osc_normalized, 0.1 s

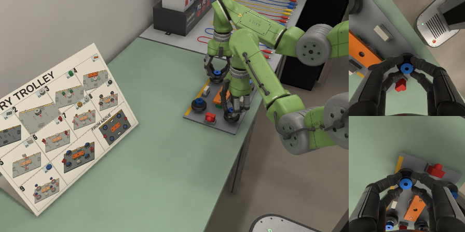R 522 -285 53, 0 0 -100, -94 -35 0, 19, tips 18 -18 147, 18 18 147, -18 18 147, -18 -17 147. L 403 -111 55, -1 1 -100, -75 67 1, 14, tips 18 15 147, 18 -15 147, -18 -15 147, -18 15 147. Base. Camera 235 685 785, 31 -65 -69, -90 -44 0

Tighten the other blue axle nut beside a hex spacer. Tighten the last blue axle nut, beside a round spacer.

[0.002, -0.004, 0.002, -0.014, 0.001, 0.352, 0.69, 0.000, 0.000, 0.000, 0.000, 0.000, 0.000, 0.000, 0.000, 0.000, 0.000, 0.000, 0.000, -0.003, 0.005, 0.002, 0.001, 0.004, 0.355, 0.93, 0.000, -0.019, 0.000, 0.000, 0.017, 0.001, 0.000, 0.016, 0.001, 0.000, -0.016, 0.000, 0.000, 0.000, 0.000]
